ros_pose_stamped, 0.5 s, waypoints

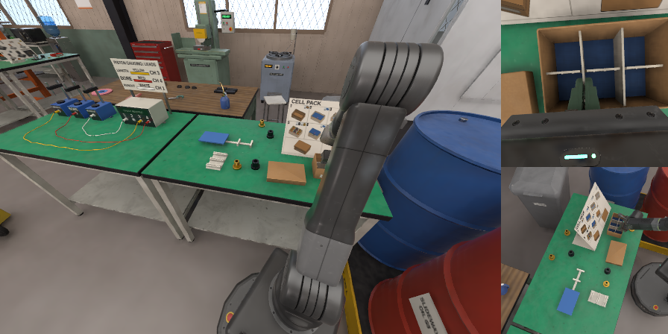R 591 105 54, 36 18 -92, 44 -90 0, 2. Base. Camera -102 50 602, 59 44 -68, 60 -80 0
pose: {position: {x: 0.5912, y: 0.1053, z: 0.0541}, orientation: {x: -0.954, y: -0.222, z: -0.198, w: 0.046}}
gripper: {position: 0.0019}
base: {forward: 0.0000, left: 0.0000, turn_left: 0.000}

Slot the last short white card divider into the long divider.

pose: {position: {x: 0.5910, y: 0.1052, z: 0.0526}, orientation: {x: -0.954, y: -0.222, z: -0.198, w: 0.046}}
gripper: {position: 0.0159}
